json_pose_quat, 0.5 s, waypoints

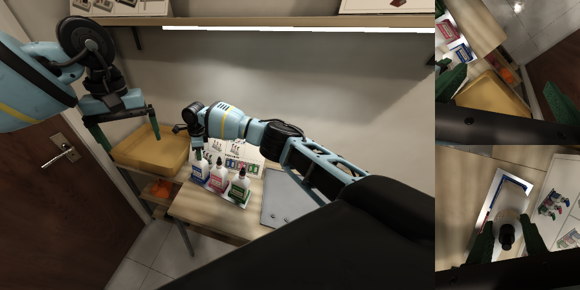R 589 -132 175, 0 0 -100, 97 -23 0, 36. L 467 61 405, 0 0 -100, 0 100 0, 110. Base. Camera 110 -32 639, 71 -28 -65, -37 -93 0
{"right": {"position": [0.589, -0.132, 0.175], "rotation": [0.001, -0.785, -0.620, 0.001], "gripper": 0.036}, "left": {"position": [0.467, 0.061, 0.405], "rotation": [0.001, -0.001, 1.000, -0.001], "gripper": 0.110}, "base": [0.000, 0.000, 0.000]}

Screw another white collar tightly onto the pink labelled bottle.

{"right": {"position": [0.589, -0.132, 0.176], "rotation": [0.001, -0.788, -0.615, 0.001], "gripper": 0.050}}
